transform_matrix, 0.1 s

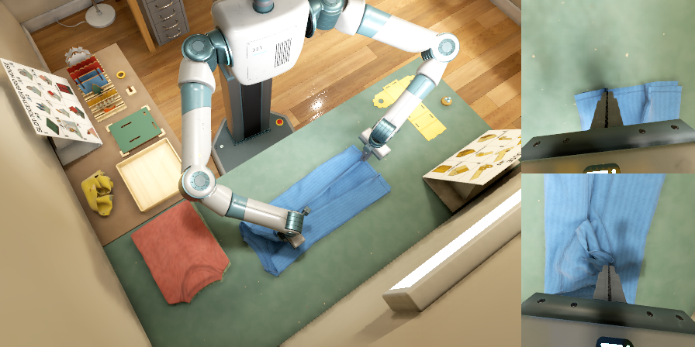R 674 -182 51, 0 0 -100, 98 19 0, 3. L 503 293 32, 0 0 -100, 98 19 0, 2. Base. Camera 859 -393 1452, -32 16 -94, 43 91 1
right matrix: -0.191 0.982 -0.002 0.674 0.982 0.191 0.000 -0.182 0.000 -0.002 -1.000 0.051; gripper: 0.003
left matrix: -0.188 0.982 0.003 0.503 0.982 0.188 0.001 0.293 0.000 0.003 -1.000 0.032; gripper: 0.002
base: 0.000 0.000 0.000

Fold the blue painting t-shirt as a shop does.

right matrix: -0.190 0.982 -0.002 0.676 0.982 0.190 0.000 -0.183 0.000 -0.002 -1.000 0.050; gripper: 0.002
left matrix: -0.190 0.982 0.004 0.503 0.982 0.190 0.001 0.294 0.001 0.004 -1.000 0.032; gripper: 0.001
